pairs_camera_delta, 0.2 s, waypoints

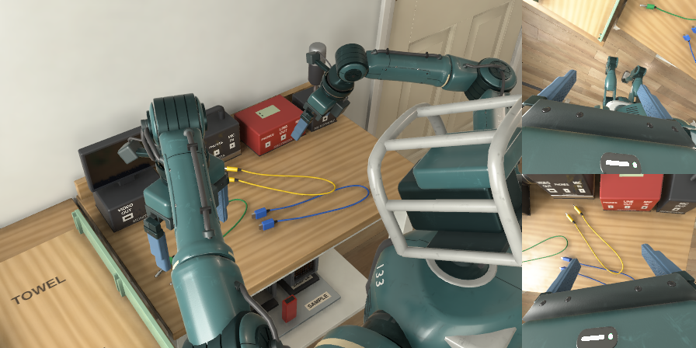R 118 -121 1348, -31 50 80, 62 -53 57, 110. L -99 91 847, 1 75 66, 63 -52 58, 110. Base. Camera 988, -1 -75 -66

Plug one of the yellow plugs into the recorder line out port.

R: position x=+1 y=+0 z=-1 rotation rx=+0.0 ry=-0.1 rz=+0.1 | L: position x=+1 y=+0 z=+0 rotation rx=+0.0 ry=-0.1 rz=+0.0 | base forward=+33 left=+17 turn_left=+1.3
